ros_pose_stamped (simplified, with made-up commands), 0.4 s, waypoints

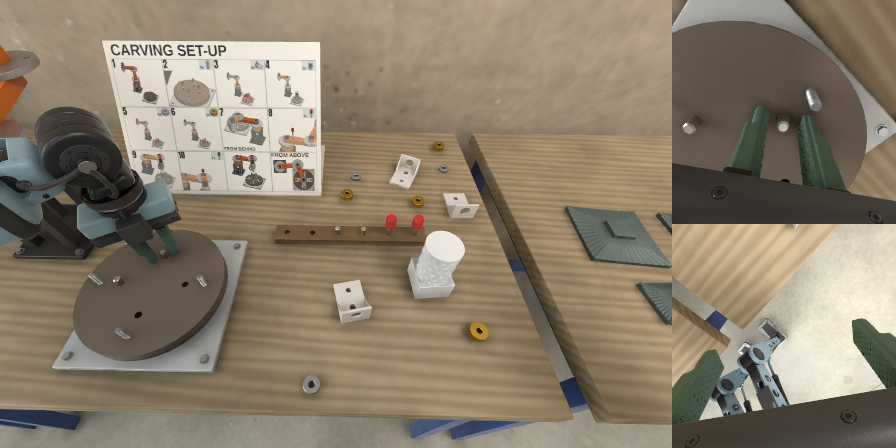R 252 -482 204, -1 0 -100, -58 -82 1, 110. L 491 292 63, 0 0 -100, 48 -88 0, 26. Base. Head 0 50. Camera 209 0 472, 64 0 -77, 0 -100 0
right_pose: {position: {x: 0.2525, y: -0.4816, z: 0.2037}, orientation: {x: 0.953, y: -0.302, z: -0.004, w: 0.002}}
right_gripper: {position: 0.1100}
left_pose: {position: {x: 0.4914, y: 0.2920, z: 0.0634}, orientation: {x: -0.968, y: -0.250, z: -0.002, w: 0.001}}
left_gripper: {position: 0.0257}
base: {forward: 0.0000, left: 0.0000, turn_left: 0.000}
head: {pan: -0.001, tilt: 0.873}

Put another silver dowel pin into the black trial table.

right_pose: {position: {x: 0.2524, y: -0.4818, z: 0.2037}, orientation: {x: 0.953, y: -0.302, z: -0.004, w: 0.002}}
left_pose: {position: {x: 0.4879, y: 0.2302, z: 0.0888}, orientation: {x: -0.967, y: -0.254, z: -0.003, w: 0.000}}
base: {forward: -0.0001, left: -0.0001, turn_left: 0.000}
head: {pan: 0.001, tilt: 0.873}
